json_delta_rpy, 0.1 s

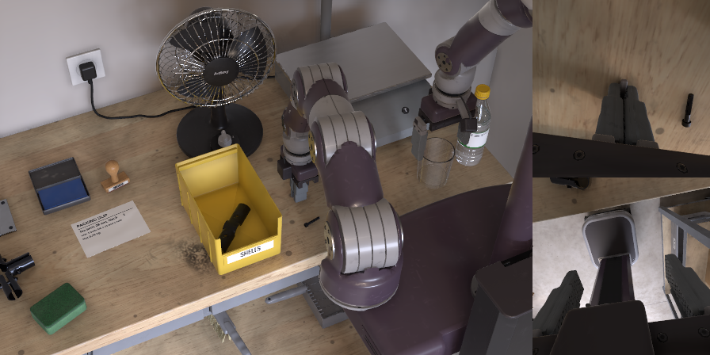R 311 -132 268, 0 0 -100, 0 -100 0, 94. L 513 76 14, -1 0 -100, -100 0 1, 6. Camera -643 653 1469, 62 -27 -73, -41 -91 -2

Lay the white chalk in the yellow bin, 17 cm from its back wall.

{"left": {"position": {"x": 0.1, "y": 0.1, "z": 10.1}, "grip": 0.00}}
